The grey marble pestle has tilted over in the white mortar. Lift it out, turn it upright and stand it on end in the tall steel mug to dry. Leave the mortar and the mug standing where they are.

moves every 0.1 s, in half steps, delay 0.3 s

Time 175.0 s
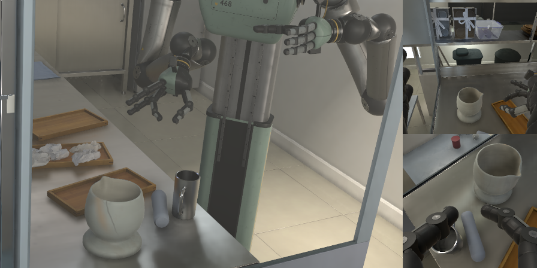C522 R498656656491560421401501511024t500478645i523603629m500520647r477602629e481665761 L556594646409507460460506591126t500576645i523426647m500426647r477426647e647646711

R500500503
R502500504t500499500m500501500
R498516509503498502500t500495500m500505500e503504522
R496540515508496506500t500492500m500508500e506508545
R496566522512492507500t500489500m500511500e495506564
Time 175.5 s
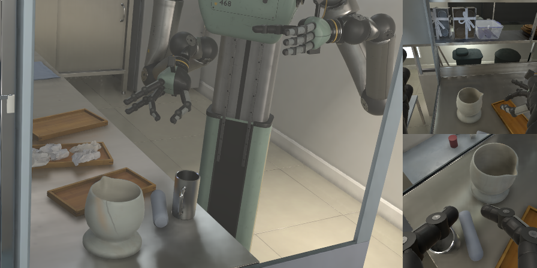C522 R496657656490561421401500513024t500478645i523603629m500520647r477603629e484665762 L555594646409507460460506592126t500576645i523426647m500426647r477426647e647646711

R496582529517488508500t500488500m500511500
R500592533518488509500m500509500
R505594534520488510500
R508596533520486510500
R508596529520486510500e510496540
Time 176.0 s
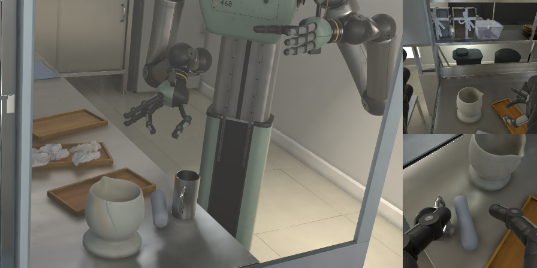C522 R496670660491567427400494507045t500468645i523603629m500531647r477603629e483666774 L556594646409507460460506592126t500576645i523426647m500426647r477426647e647647711

R507594520518488509500e510498520
R504588511517488508500
R504572501512492504500
R502550494506496502500
R500526497
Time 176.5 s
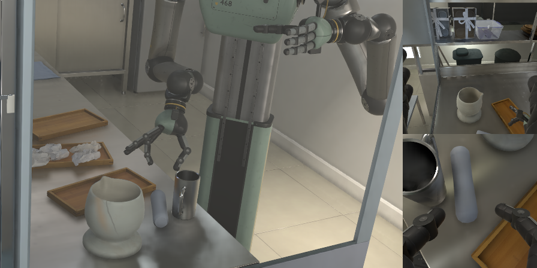C522 R498697667492579439402484493055t500463645i523603629m500536647r477603629e485666786 L556594646409507460460506591126t500576645i523426647m500426647r477426647e647646711

hold
hold
hold
hold
hold
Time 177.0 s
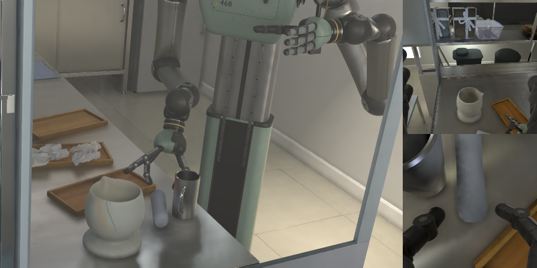C522 R499709666492583444402482488055t500463645i523603629m500536647r477603629e489666786 L556594646409507460460506591126t500576645i523426647m500426647r477426647e647646711

R497498500
hold
hold
hold
R495516494
R492532484
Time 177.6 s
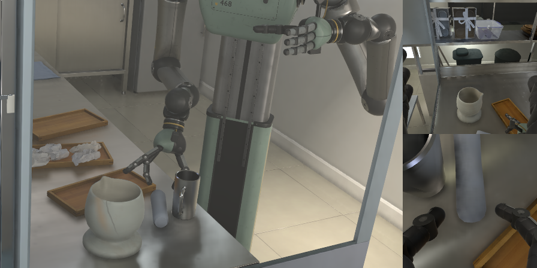C522 R499709666492582444402482488055t500463645i523603629m500536647r477603629e490666786 L555594646409507460460506592126t500576645i523426647m500426647r477426647e647647711

R493536482
R496532485
R496528489
R498520493
R498510496
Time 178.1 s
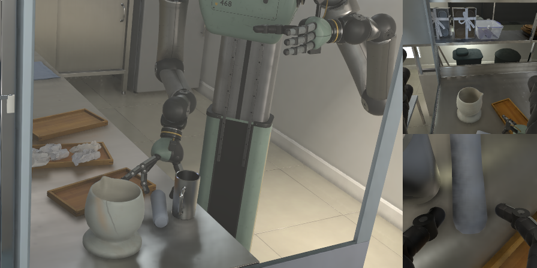C522 R497716663492583444402482488055t500463645i523603629m500536647r477603629e492666784 L555594646409507460460506591126t500576645i523426647m500426647r477426647e647646711

hold
R499500502
Rt500502500m500498500
Rt500505500m500494500
Rt500509500m500491500
Rt500511500m500489500
hold
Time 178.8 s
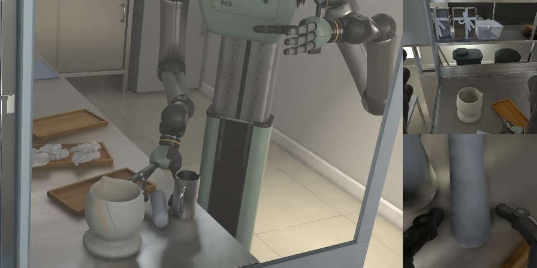C522 R497720661492582444402482488055t500463645i523603629m500536647r477603629e494666782 L556594646409507460460506591126t500576645i523426647m500426647r477426647e647646711

Rt500504499i500498501m500493498r500498501
Rt500509497i500495504m500484495r500495504
Rt500515495i500494505m500476491r500494505
R498496503501502498500i500494505m500476491r500494505
R496488502507508500500t500517495i500494505m500475491r500494505
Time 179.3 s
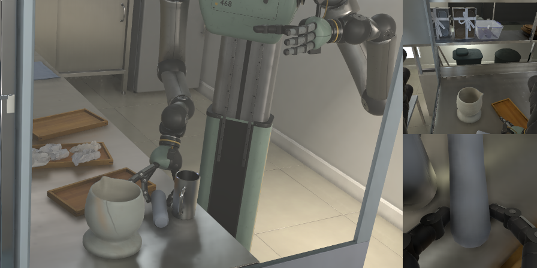C522 R497720661492582444402482488038t500471645i523601630m500527647r477601630e494666782 L556594646409507460460506592126t500576645i523426647m500426647r477426647e647647711

R495480504514514501500i500493505r500493505
R492482507513520502500i500493504r500493504
R490488510509526502500i500493504r500493504e468500459
R489492512504530501500i500493504r500493504e476498462
R489492512500532500500i500493504r500493504e485498464
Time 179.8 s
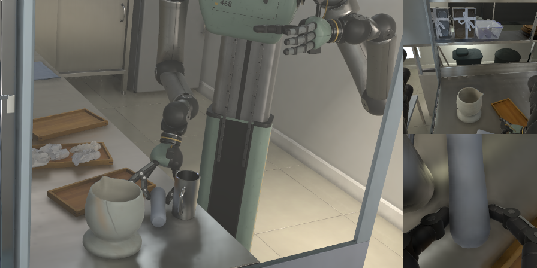C522 R497718661488586451402483494036t500472645i523592637m500525646r477592637e493666778 L556594646409507460460506591126t500576645i523426647m500426647r477426647e647647711

R490494513500532500500i500493504r500493504
R490496513502530501500i500493503r500493503
R490498510500530500500
R490500510499530502500
R490500513498530503500
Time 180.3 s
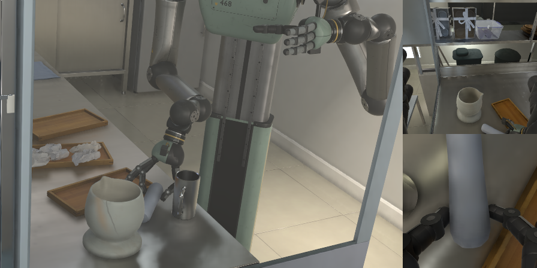C522 R494717664476588458404483521036t500472645i523582643m500525646r477581643e488666769 L555594646409507460460506591126t500576645i523426647m500426647r477426647e647647711

R492502511495528504500e532498484
R493508510489524504500e541500506
R496514509487516508500e528500519
R500508507491508506500
R500502503496502502500t500513496m500481494
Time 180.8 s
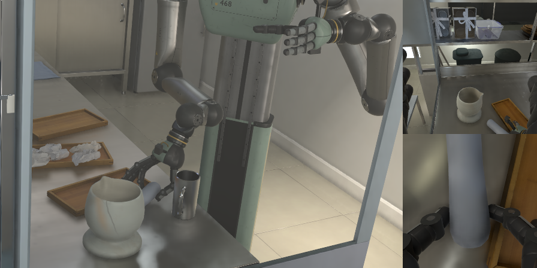C522 R491718667464586464413483546036t500472645i523577645m500525646r477577645e492665762 L555594646409507460460506591126t500576645i523426647m500426647r477426647e647646711

R499500502t500504499m500493498
Rt500499500m500501500
hold
Rt500499500
Rm500501500
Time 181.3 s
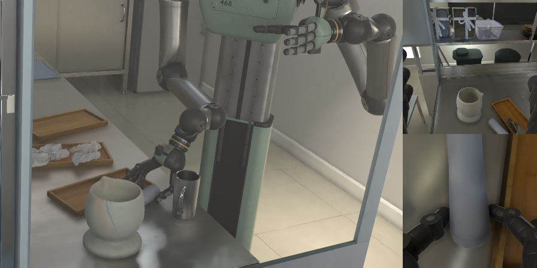C522 R491720667459583461416483552037t500471645i523577645m500526647r477577645e496665765 L555594646409507460460506592126t500576645i523426647m500426647r477426647e647646711

Rt500497500i500503499m500503500r500503499
Rt500493500i500510495m500508500r500510495
Rt500491500i500514493m500508500r500514493
Rt500495500i500514492r500514492
Ri500512492r500513492
Ri500511492m500501500r500511492
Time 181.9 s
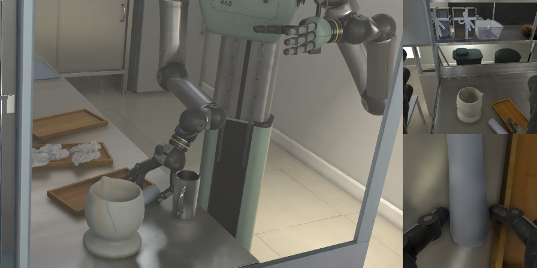C522 R491720667459583461416483552046t500467645i523581643m500530647r477581643e496665765 L555594646409507460460506592126t500576645i523426647m500426647r477426647e647646711

R498496503r500508494
R496484502498500496500i500505496e507502508
R492472501497500488500r500502498e504502511
R483460492500502480500i500501499e492500497
R473456482502502477500r500502498e485498474
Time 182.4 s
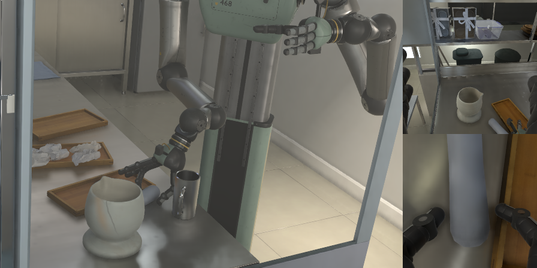C522 R491720667459583461416483552056t500463645i523601631m500536647r477601631e496665765 L555594646409507460460506592126t500576645i523426647m500426647r477426647e647646711

R466464465510502477500r500503497e483492442
R463478450518500479500e478484413
R468490439521500486500i500502498e461474396
R473498440522502494500e454468398
R478500453518502503500e463468420
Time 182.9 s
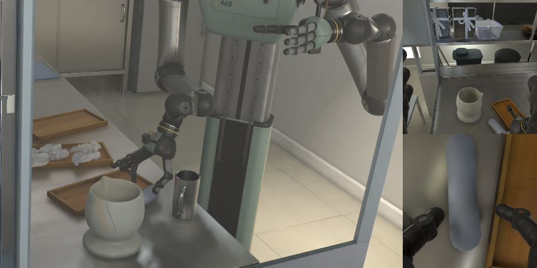C522 R486711663474589463415496553056t500463645i523601630m500536647r477601631e493665761 L555594646409507460460506592126t500576645i523426647m500426647r477426647e647647711

R485498466512502507500e481476446
R494498485e495488474
hold
hold
R499498502
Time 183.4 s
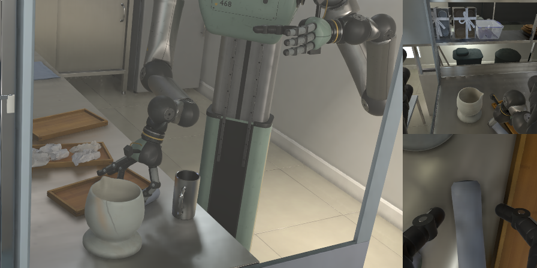C522 R480710649477595480415490552056t500463645i523601631m500536647r477601631e484658738 L555594646409507460460506591126t500576645i523426647m500426647r477426647e647646711

R498502499
R497516498
R498530496500498500500
R500534497
R497530498
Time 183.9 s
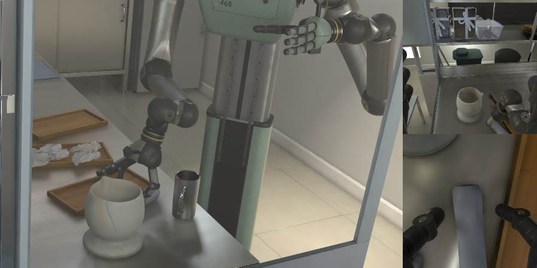C522 R480710648476595480416490553056t500463645i523601631m500536647r477601631e484657737 L555594646409507460460506591126t500576645i523426647m500426647r477426647e647647711

R494526498
R493520500
hold
R498502503
hold
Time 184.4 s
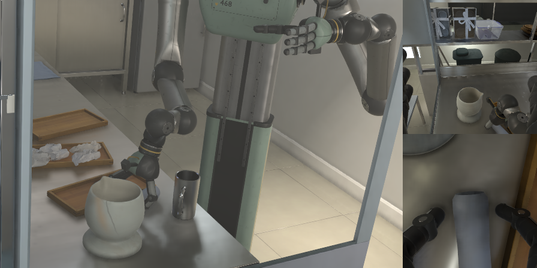C522 R479719646476595481415489552056t500463645i523601631m500536647r477601631e493658739 L556594646409507460460506591126t500576645i523426647m500426647r477426647e647647711

Rt500502500i500502498m500498500r500502498
Rt500505500m500495500
Rt500509500m500491500
Rt500511500i500502498m500489500
Rt500511500m500489500
Rt500506499i500501499m500491498r500502498
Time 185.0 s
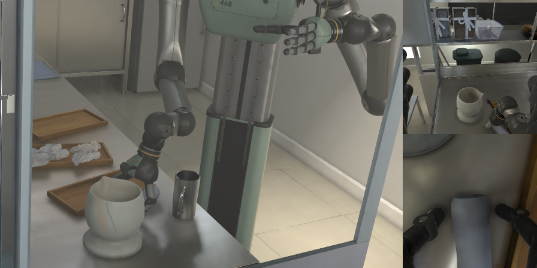C522 R478720646476595480415490552053t500464645i523601631m500534647r477600631e494659740 L556594646409507460460506591126t500576645i523426647m500426647r477426647e647647711

Rt500511496i500499501m500480493r500499501
Rt500519492i500496503m500468486r500496503
Rt500521492i500494505m500467485r500494505
Rt500523492i500493505m500466485r500493505
R500496503i500493505r500493505
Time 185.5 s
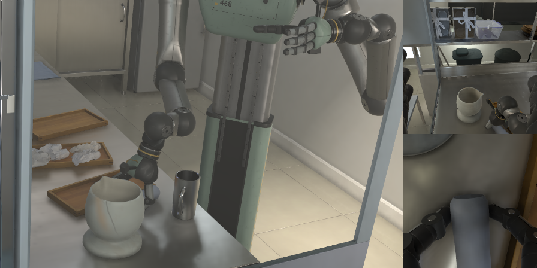C522 R478720646476595480415489552034t500473645i523599632m500525646r477599633e494659740 L555594646409507460460506592126t500576645i523426647m500426647r477426647e647647711

Ri500494504
Ri500494504r500494503
hold
Ri500496502r500495503
Rr500494503
